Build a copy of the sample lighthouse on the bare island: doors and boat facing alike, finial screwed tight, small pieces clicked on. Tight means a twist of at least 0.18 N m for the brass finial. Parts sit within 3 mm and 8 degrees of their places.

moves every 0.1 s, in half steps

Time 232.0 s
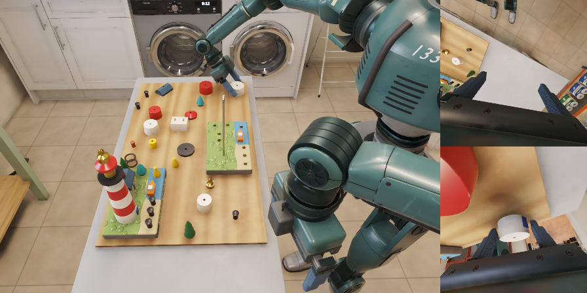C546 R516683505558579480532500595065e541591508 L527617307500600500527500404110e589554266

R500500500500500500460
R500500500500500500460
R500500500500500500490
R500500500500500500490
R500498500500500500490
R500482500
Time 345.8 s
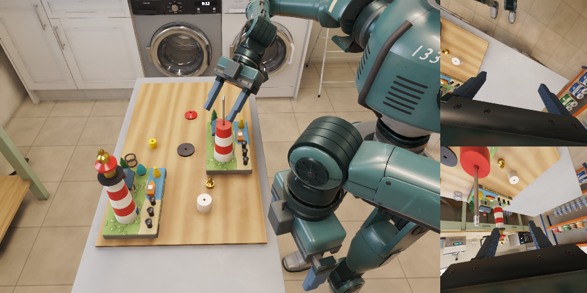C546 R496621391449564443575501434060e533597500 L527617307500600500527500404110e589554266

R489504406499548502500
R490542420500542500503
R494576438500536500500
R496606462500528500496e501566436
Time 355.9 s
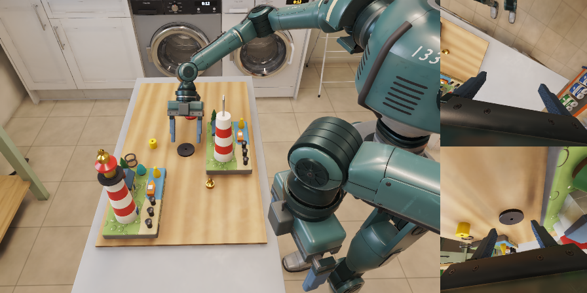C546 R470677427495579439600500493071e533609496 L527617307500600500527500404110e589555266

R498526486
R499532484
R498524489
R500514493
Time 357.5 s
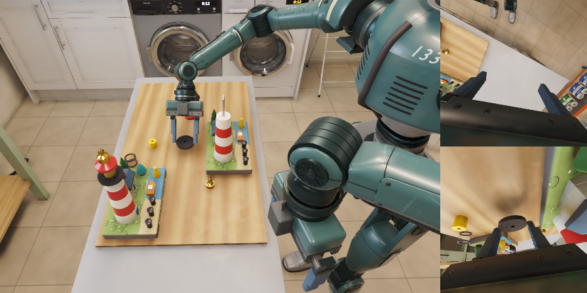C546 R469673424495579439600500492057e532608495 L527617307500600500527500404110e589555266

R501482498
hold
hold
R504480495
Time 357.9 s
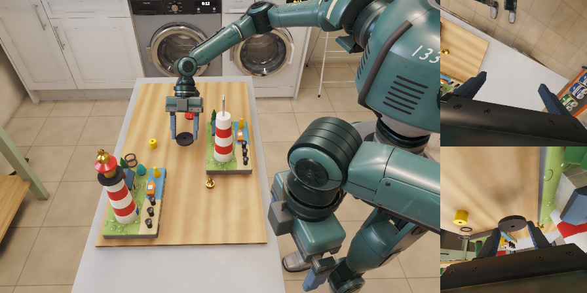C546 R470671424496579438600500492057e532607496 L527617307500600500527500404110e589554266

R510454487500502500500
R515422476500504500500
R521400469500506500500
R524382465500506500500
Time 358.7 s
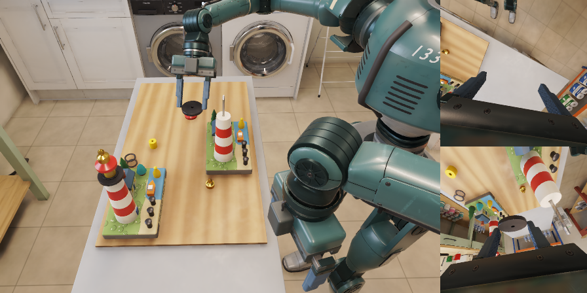C546 R480627411489579439599501483057e533593501 L527617307500600500527500404110e589554266

R562390484501512498500
R578418499500514500500
R586446512500514500500
R571484516498510499500
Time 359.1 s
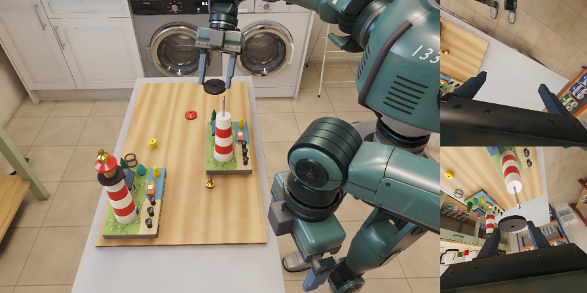C546 R496612411483579441596501473057e538586507 L527617307500600500527500404110e589554266

R542508511
R518516503500502497500
hold
R500502500500500500500
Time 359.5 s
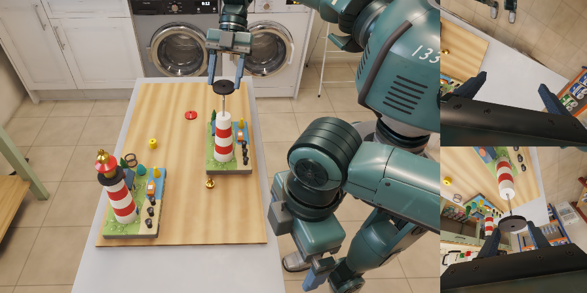C546 R500614412483579441596500472057e543585510 L527617307500600500527500404110e589554266

hold
hold
R498514499
R500528497
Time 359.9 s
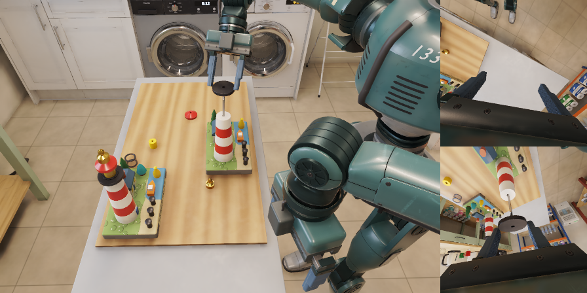C546 R500616412483579441596500472057e543585510 L527617307500600500527500404110e589554266

R500532497
R500528500
R500532500
R500542500
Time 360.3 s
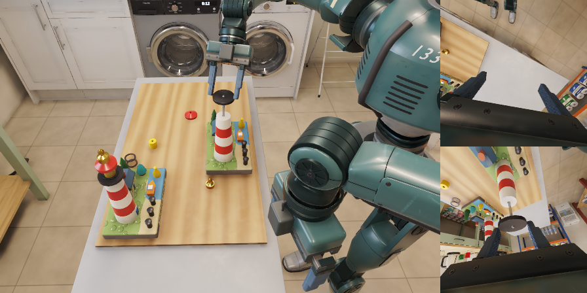C546 R500623412483579441596500472057e543587510 L527617307500600500527500404110e589554266

R500558500
R500568500
R500560500
R500540500
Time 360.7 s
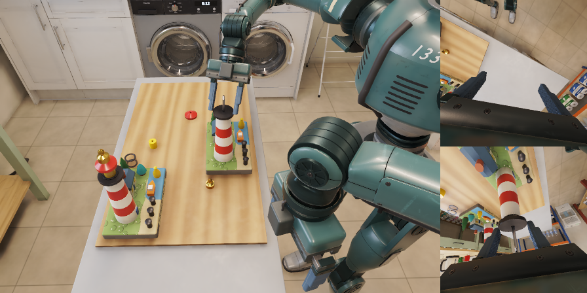C546 R500635412483579441596500472057e544590510 L527617307500600500527500404110e589554266

R500518500
hold
hold
R500502500500500500515
R500502500500500500509
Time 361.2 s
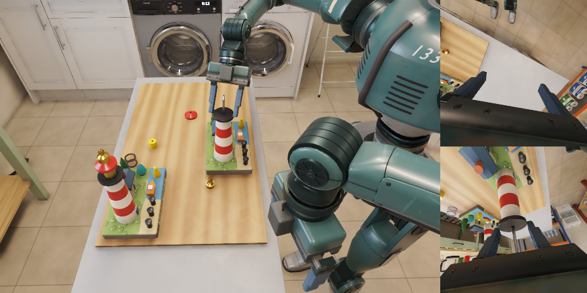C546 R500636412483579441596500472057e544590510 L527617307500600500527500404110e589554266

hold
R500500500
R500498503
R505486516
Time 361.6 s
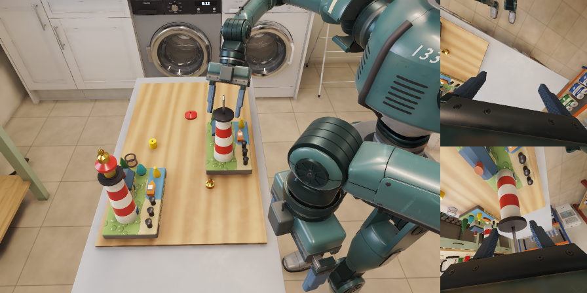C546 R500636412483579441596500472066e544590510 L527617307500600500527500404110e589554266

R505472534
R488474556
R466488572
R436518574
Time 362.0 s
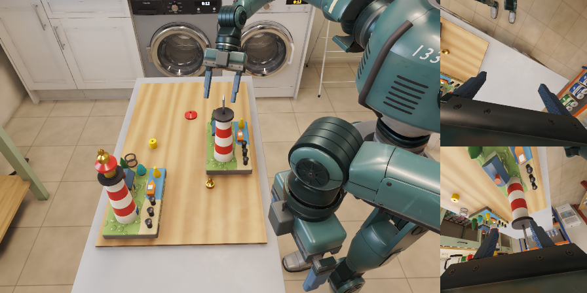C546 R496632424482579441596500472066e552585515 L527617307500600500527500404110e589554266

R411544568498498499500
R398562555
R393568545500498500484e450534470
R395574529e437538457
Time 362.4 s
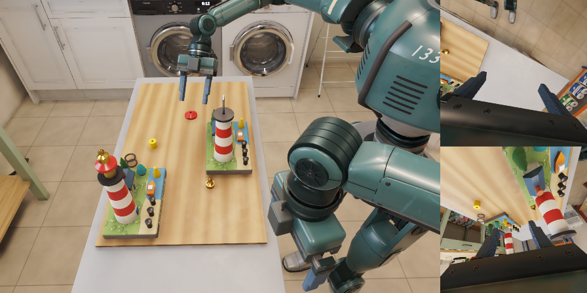C546 R475645436484578440596499473057e546590511 L527617307500600500527500404110e589554266

R395578516502498501481
R396584501
R396586491502500501496
R405582486
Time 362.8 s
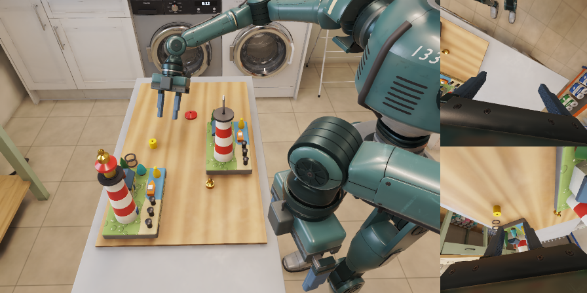C546 R453662437485579440597499474039e531601498 L527617307500600500527500404110e589555266

R416578484500500503500
R443564482
R470548483
R488524489
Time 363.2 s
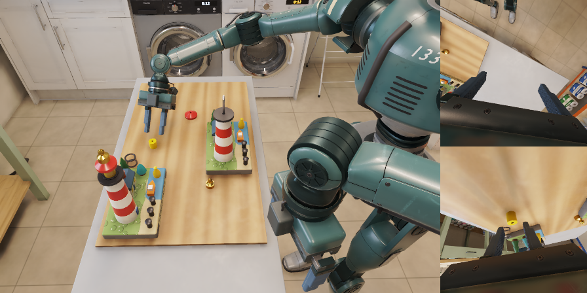C546 R443675434485578440597500475039e522609482 L527617307500600500527500404110e589555266

R496508495
hold
hold
R497518490
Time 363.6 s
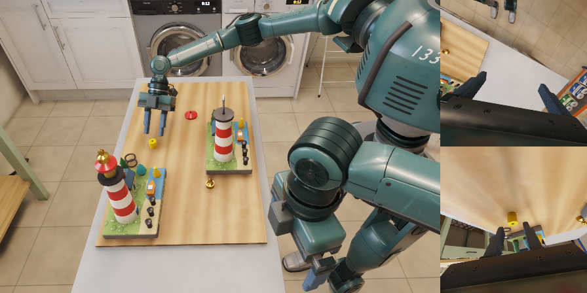C546 R443675433484579440597500474039e522610481 L527617307500600500527500404110e589555266

R495536481
R494542478
R495534484
R497520490
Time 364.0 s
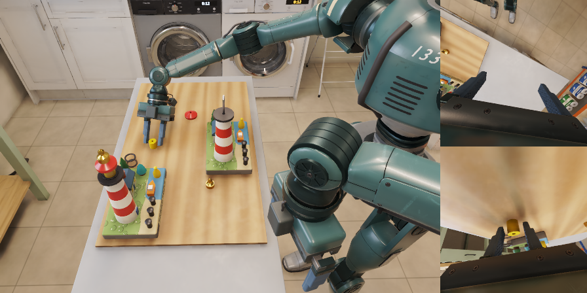C546 R442683430484579440597500474039e520613474 L527617307500600500527500404110e589555266

hold
hold
R500500500500500500461
hold
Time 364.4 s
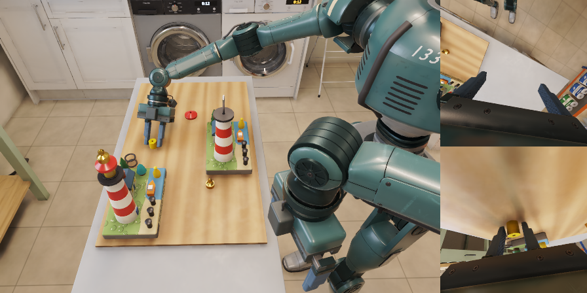C546 R442683429484579440597500474030e520614473 L527617307500600500527500404110e589555266

R500500500
hold
R500496500
R499482502
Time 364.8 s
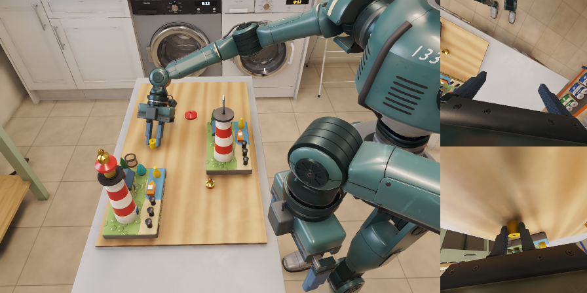C546 R442683429484579440597500474024e520614473 L527617307500600500527500404110e589555266

R499462502
R502442501e497468533
R502436501
R502456501
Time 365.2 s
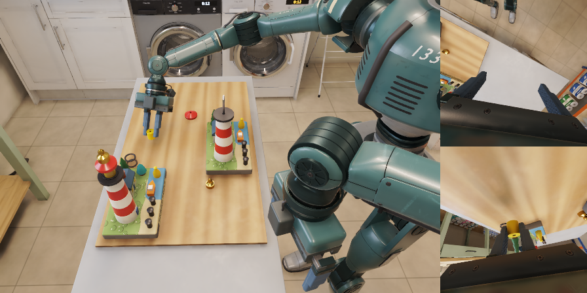C546 R442671430484579440597501474024e520608479 L527617307500600500527500404110e589554266

hold
hold
hold
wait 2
R514486495501498498500
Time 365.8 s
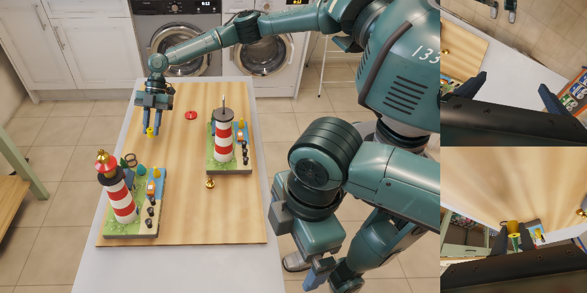C546 R442671430484578440597500474024e521607480 L527617307500600500527500404110e589555266

R530468490501494498500
R552444487500490500500
R570428483500486500500
R581416479500482500500
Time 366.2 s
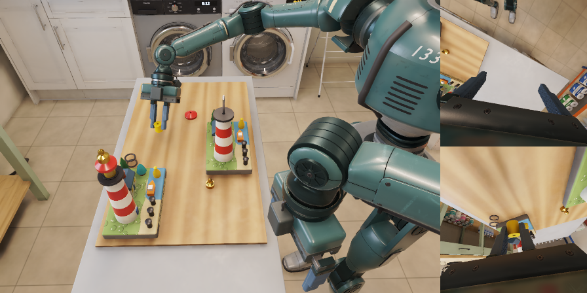C546 R452660427488579440598500480024e525603490 L527617307500600500527500404110e589555266

R587410475500480500500
R587408475498480499500
R588408476500482497500e527460538
R588408476498482499500e523458533
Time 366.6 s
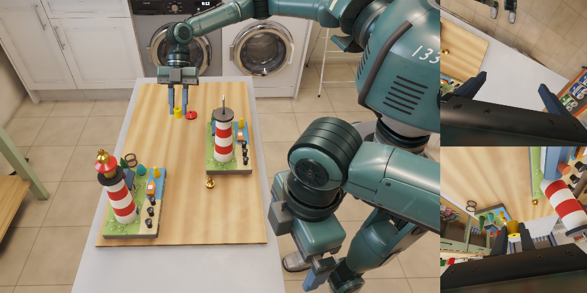C546 R470642421496579439600500493024e532595500 L527617307500600500527500404110e589554266

R589408475500480500500
R589408475501480498500
R587406475500480500500
R583412477498482499500
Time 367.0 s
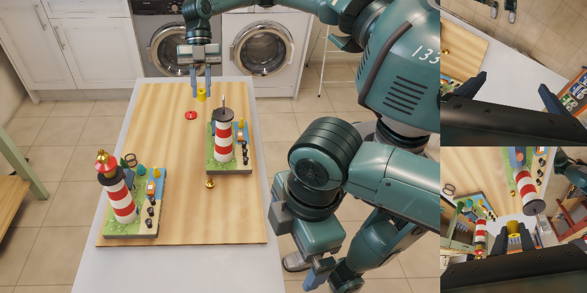C546 R488623416503579439600501507024e536588504 L527617307500600500527500404110e589555266

R577426481498484499500
R556458485500488497500
R533490490501492498500
R515504494
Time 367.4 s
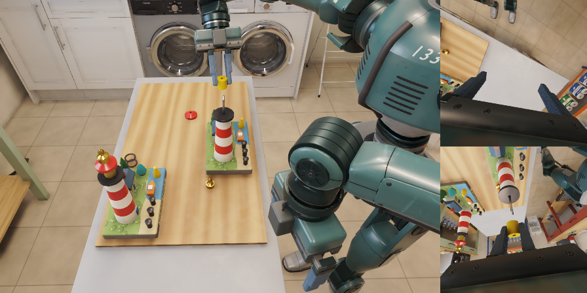C546 R500613413509579439599500515024e537586505 L527617307500600500527500404110e589555266

hold
hold
R500500500
R500504500
R498516499
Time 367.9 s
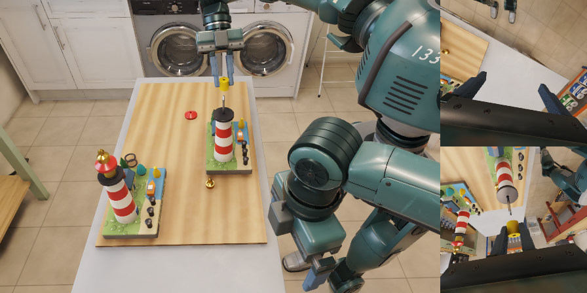C546 R501614412510579439599500516024e537586505 L527617307500600500527500404110e589555266

R498526499
R498528499
R500526500499500502500
R500530500
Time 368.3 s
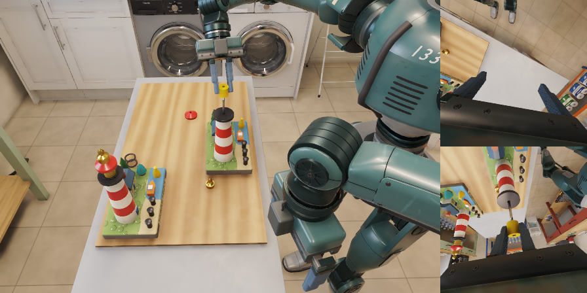C546 R500619412510579439599500516024e537587506 L527617307500600500527500404110e589555266

R499536502
R499552502
R500562500
R500554500
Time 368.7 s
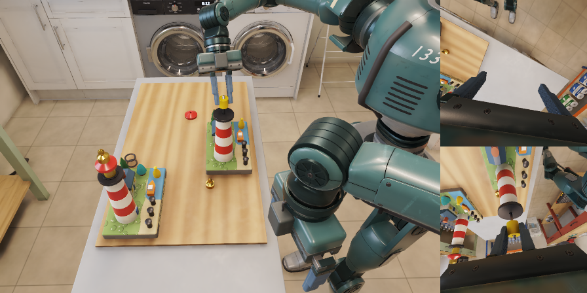C546 R500629412510579439599500516024e538590506 L527617307500600500527500404110e589555266

R500536500500500500500
R500518500
hold
hold
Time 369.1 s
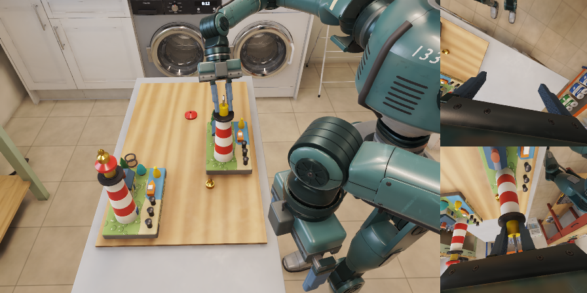C546 R500634412510579439599500516024e539591506 L527617307500600500527500404110e589555266

R500502500500500500514
R500502500500500500509
hold
R500500500
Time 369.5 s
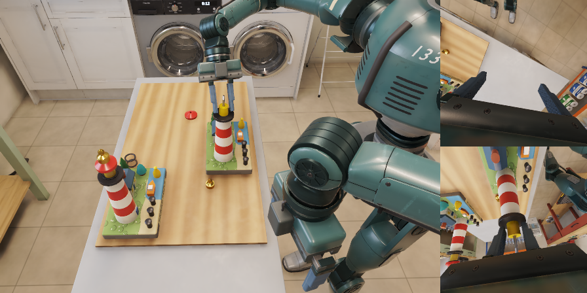C546 R500634412510579439599500516033e539591506 L527617307500600500527500404110e589555266

R498492509
R496478525
R481472535500506500500
R455478539500514500500
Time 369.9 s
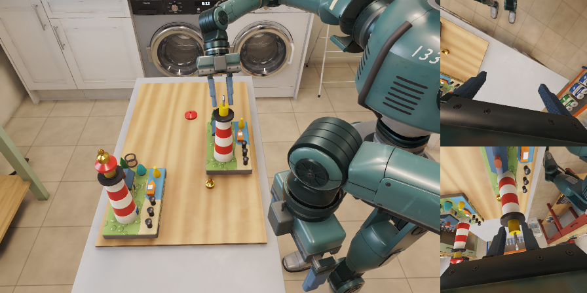C546 R499631416509579439599500514033e541590508 L527617307500600500527500404110e589555266

R427498527501524498509e494492498
R406526509501532498500
R395544493500538500509
R393554489500540500500
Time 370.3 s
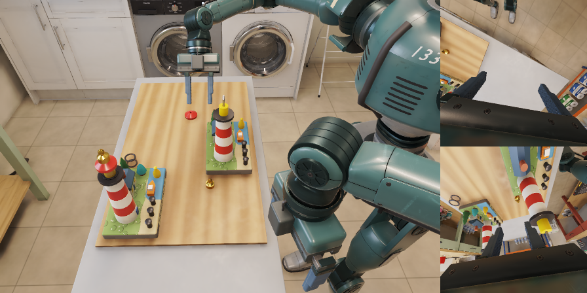C546 R481634419496579438600500493046e537591505 L527617307500600500527500404110e589555266

R396558489500540500500
R397562490502538501500
R397568490502538501503
R399572491500538503500
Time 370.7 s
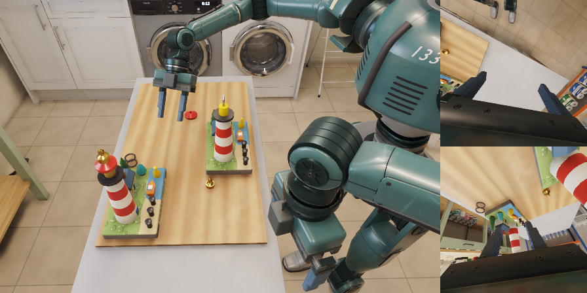C546 R459647418480579442594499467049e528597496 L527617307500600500527500404110e589555266

R403576492499538502500e462528444
R403576492499538502500
R409576491502534501500
R417576490502530501500
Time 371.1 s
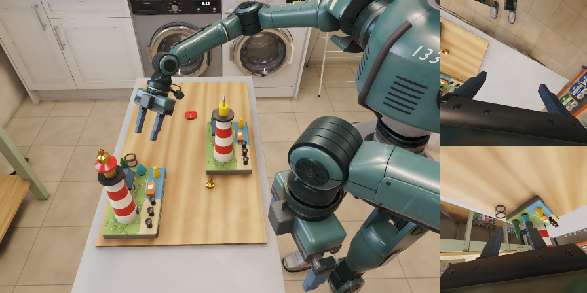C546 R440662416466579449583499444049e521603482 L527617307500600500527500404110e589555266

R436566489502524501500
R458554489500516500500
R479534491
R492516494
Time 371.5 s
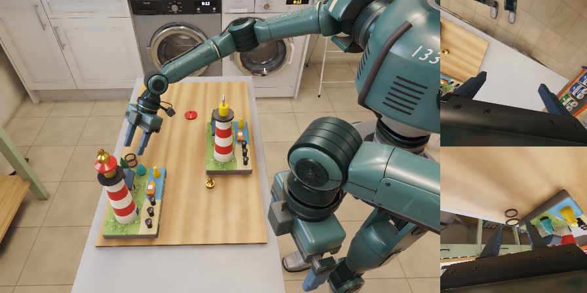C546 R430674415461579453576499435049e517609470 L527617307500600500527500404110e589555266

R497504498500500503500
hold
hold
R495518494
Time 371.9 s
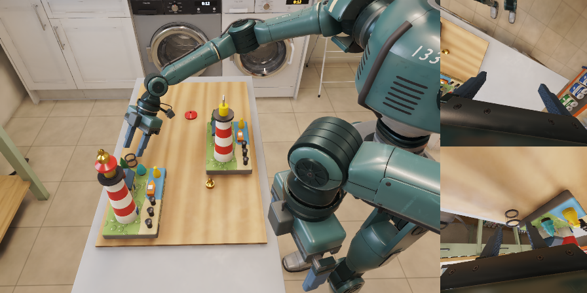C546 R430674414460579453576500435049e517610470 L527617307500600500527500404110e589555266

R488536486
R488542483
R488536486
R493520492
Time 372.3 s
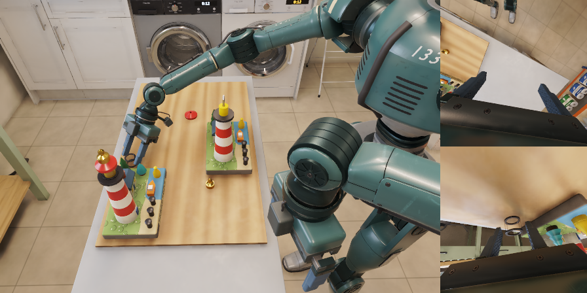C546 R427682412460579453576500435049e516613461 L527617307500600500527500404110e589555266

R498508496
hold
R500500500500500500460
R500500500500500500460
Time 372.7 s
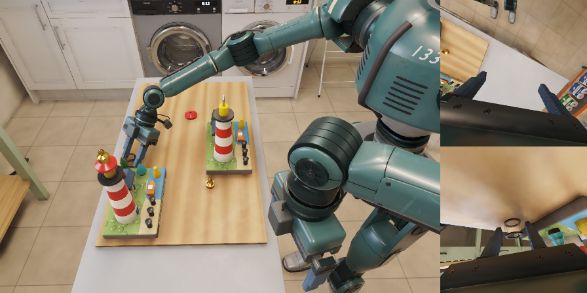C546 R427683411460579453576500435043e516614460 L527617307500600500527500404110e589555266

R500498500500500500460
R500498500500500500462
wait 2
R500498500
R500482500
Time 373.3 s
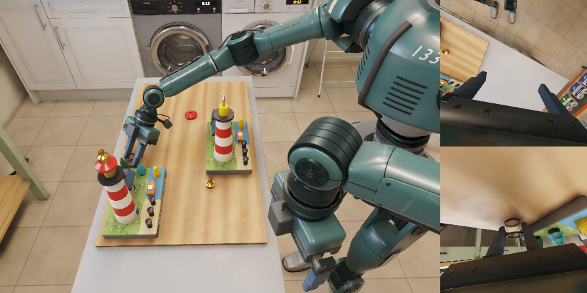C546 R427683411460579453576500435034e516614460 L527617307500600500527500404110e589555266

R500464500
R500444503
R502438501e495464534
R500456500
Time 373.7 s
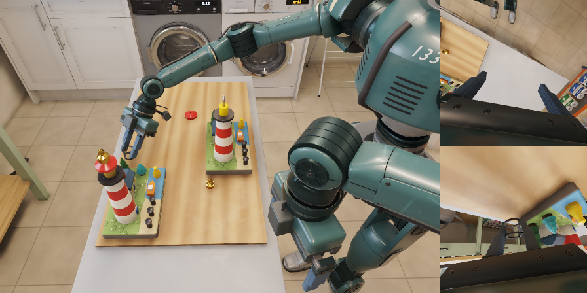C546 R427672411460579453576500435034e515609466 L527617307500600500527500404110e589555266

R500484500
hold
hold
R514486501500496500500
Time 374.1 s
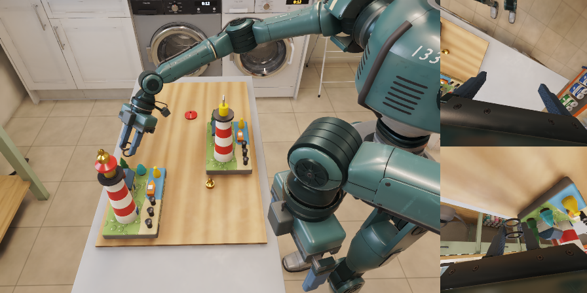C546 R427670411460579453576500435034e515607467 L527617307500600500527500404110e589555266

R533468500500492500500
R556444502500488500500
R573430503500482500500
R585418504500478500500
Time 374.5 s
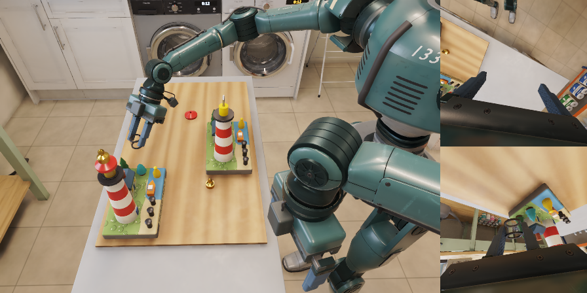C546 R437660411463579450581501441034e518603479 L527617307500600500527500404110e589555266

R592412502500476497500
R594410501500476497500e533456565
R597412501500476500500
R599418502500474500500
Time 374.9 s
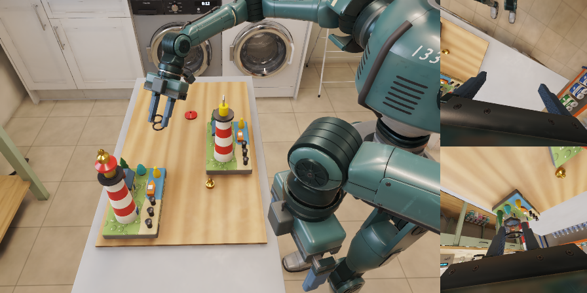C546 R456642412472579445589501455034e526594493 L527617307500600500527500404110e589554266

R599418502500474497500
R602420502500474497500
R604424501498472499500
R606426503500472500500
